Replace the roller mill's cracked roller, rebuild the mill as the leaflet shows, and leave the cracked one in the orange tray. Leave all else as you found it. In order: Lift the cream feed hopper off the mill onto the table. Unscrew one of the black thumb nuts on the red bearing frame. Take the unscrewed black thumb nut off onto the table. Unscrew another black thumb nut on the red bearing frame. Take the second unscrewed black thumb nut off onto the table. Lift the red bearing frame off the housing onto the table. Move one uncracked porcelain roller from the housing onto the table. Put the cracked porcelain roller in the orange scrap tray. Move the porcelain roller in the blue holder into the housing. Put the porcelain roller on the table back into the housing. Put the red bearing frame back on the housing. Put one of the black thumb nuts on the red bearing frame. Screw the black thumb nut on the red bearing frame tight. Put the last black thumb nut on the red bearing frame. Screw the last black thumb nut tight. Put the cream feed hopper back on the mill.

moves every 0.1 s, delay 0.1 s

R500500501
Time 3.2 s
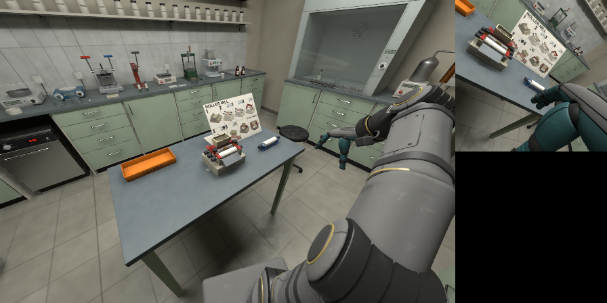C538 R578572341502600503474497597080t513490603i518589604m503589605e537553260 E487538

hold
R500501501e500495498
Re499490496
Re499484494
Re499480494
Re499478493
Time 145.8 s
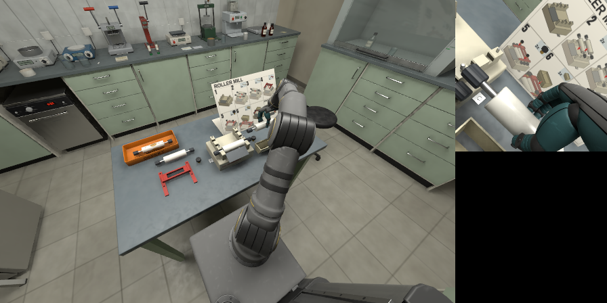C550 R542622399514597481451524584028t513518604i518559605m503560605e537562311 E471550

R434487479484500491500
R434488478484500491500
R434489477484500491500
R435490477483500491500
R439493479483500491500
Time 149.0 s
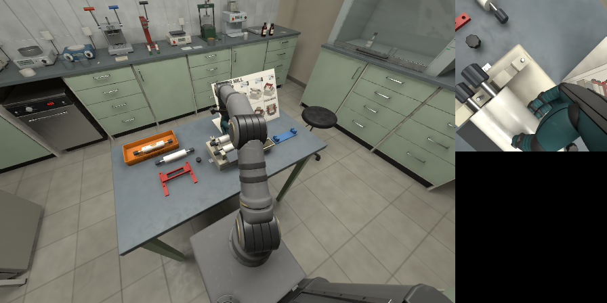C550 R501631384538567437466574558028t513519604i518559605m503560605e514570322 E471550

R500506500
R501506500
R500506500
R500506500
R500506500
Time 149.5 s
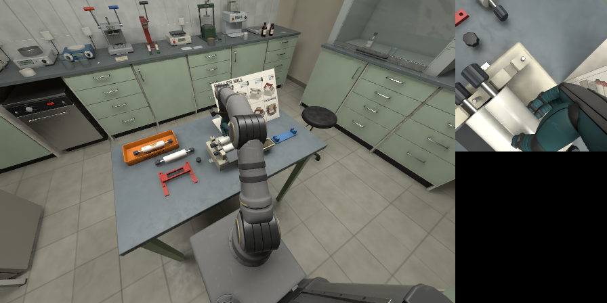C550 R501634384538567437466574558028t513519604i518559605m503560605e514570323 E471550

R500506500
R500507500
R500507499
R500506499
R500504499
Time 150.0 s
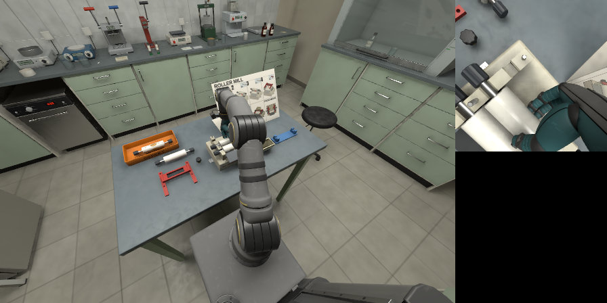C550 R501637384538567437466574558028t513519604i518559605m503560605e514571323 E471550

hold
Rt507545475i498467484m501482493
hold
hold
R501500500t503526491i499482494m500491497
Rt499500500i501500500m499500500
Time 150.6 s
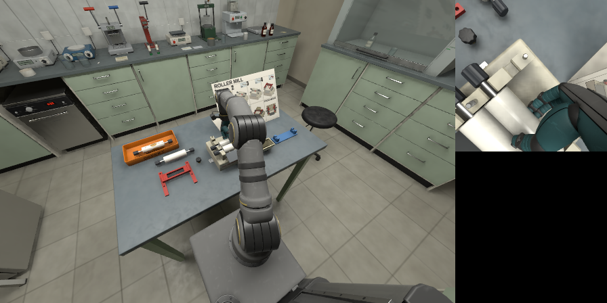C550 R501638384538567437466574558028t513518604i518559605m504560605e514571323 E471550

Rt500499500i500501500m499501500
Rt500499500i500502500m500502500
Rt500499500i500502500m500502500
Rt500498500i500502500m500502500
Rt500492500i500507500m500508500
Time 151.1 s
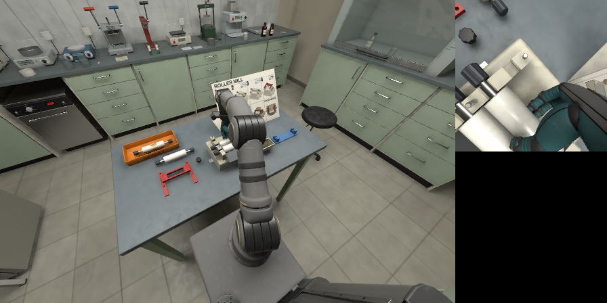C550 R501638384538567437466574558035t513515604i519562606m503563605e514571324 E471550

R500500500t500492500i499507500m500507500
Rt500495500i499504500m500504500
Rt500499500m500501500
R498495503501500500500t500502500
R496487508502500501500
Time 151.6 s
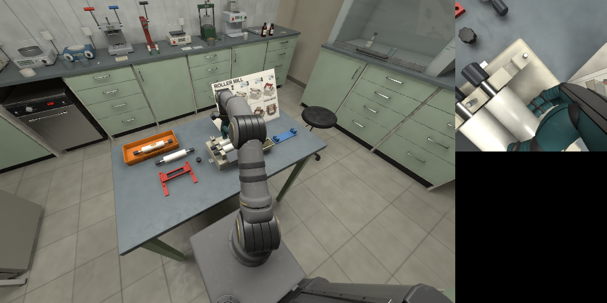C550 R501638384538567437466574558047t513508604i518568606m503568605e514571324 E471550

R493473510506500503500
R491458507511500507500
R482455500516500509500t500499500i500501500m500501500
R468464493519500511500
R452478489519500511500
